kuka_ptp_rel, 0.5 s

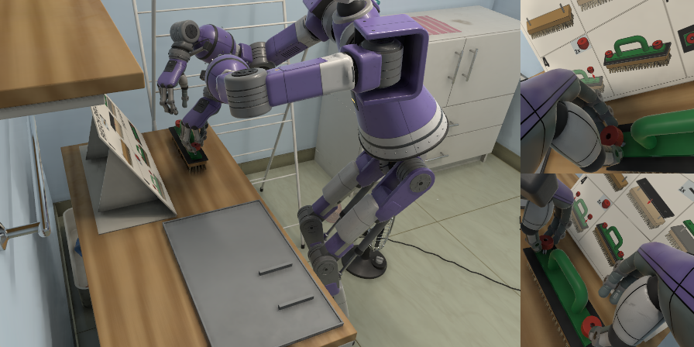R joints 65 27 -22 94 64 -89 -18, 536 -123 121, -13 11 -99, 62 79 0, 36, tips 15 21 124, 24 72 125, 6 72 125, -10 40 67. L joints 109 15 -103 103 52 -104 131, 489 33 82, 0 3 -100, -74 -67 -2, 19, tips 15 -29 124, 24 -64 125, 7 -63 126, -10 -43 56. Torso joints 425. Base. Camera 484 1176 791, -13 -81 -58, -99 13 4

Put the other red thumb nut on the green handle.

R: GRIP(36.4)
L: PTP_REL {A1 -0.43, A2 -0.12, A3 -0.26, A4 -0.36, A5 -0.44, A6 0.32, A7 0.06}
L: GRIP(4.4)
